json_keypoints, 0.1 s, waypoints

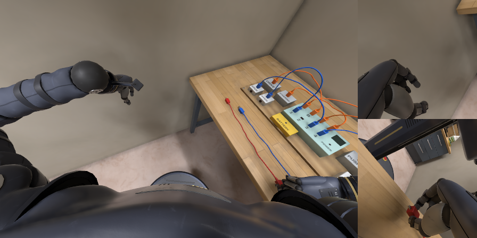R 170 -352 803, 35 25 -90, -44 90 7, 4, tips 15 33 124, 16 59 125, 7 45 63, -11 43 56, -22 42 51. L 440 235 897, 0 9 -100, -100 0 0, 17, tips 15 -25 125, 15 -69 126, 7 -44 74, -10 -40 66, -21 -39 59. Base. Camera 117 5 1297, 51 4 -86, 8 -100 0
{"right": {"points": [127.7, -382.1, 911.5, 175.4, -363.0, 802.4, 165.0, -341.9, 804.1], "thumb": [14.7, 33.2, 123.9], "index": [15.7, 59.0, 124.7], "middle": [6.7, 44.6, 62.8], "ring": [-10.5, 43.2, 56.1], "little": [-22.1, 42.3, 50.6]}, "left": {"points": [440.2, 224.5, 1016.8, 421.7, 235.0, 897.3, 458.5, 234.9, 897.2], "thumb": [14.9, -24.8, 124.8], "index": [15.4, -69.4, 125.5], "middle": [6.6, -43.7, 74.2], "ring": [-10.3, -40.1, 66.1], "little": [-21.5, -38.7, 59.2]}, "base": [0.0, 0.0, 0.000]}

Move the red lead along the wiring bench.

{"right": {"points": [115.5, -383.8, 888.8, 162.3, -363.5, 779.7, 153.3, -345.6, 781.0], "thumb": [16.9, 49.3, 118.3], "index": [17.7, 45.2, 119.6], "middle": [6.5, 44.8, 64.6], "ring": [-10.7, 43.4, 56.0], "little": [-21.6, 42.3, 50.4]}, "left": {"points": [440.3, 225.9, 1016.8, 422.1, 235.1, 897.2, 458.7, 235.0, 897.2], "thumb": [15.0, -24.7, 124.8], "index": [15.4, -69.6, 125.5], "middle": [6.5, -43.5, 73.9], "little": [-21.6, -39.6, 58.6]}, "base": [0.0, 0.0, 0.001]}
